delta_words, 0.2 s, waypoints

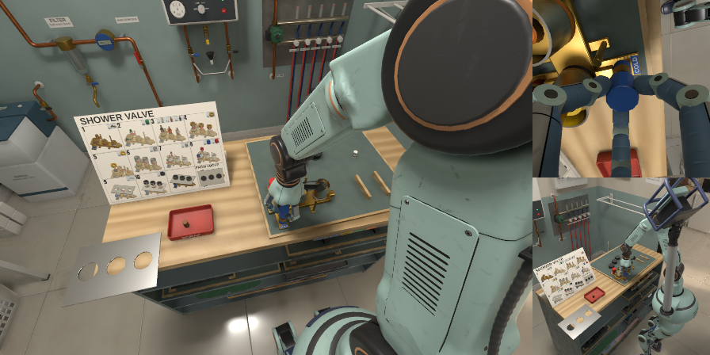R 55 579 335, 0 100 -1, -50 0 -87, 25, tips 0 -19 146, 18 11 146, -19 10 146. Base. Head -17 52. Camera 669, 0 78 62, 100 0 0

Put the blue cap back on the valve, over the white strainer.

R down 10 tipaway 0 close 15t500512495i486491493m515492493 B500500500
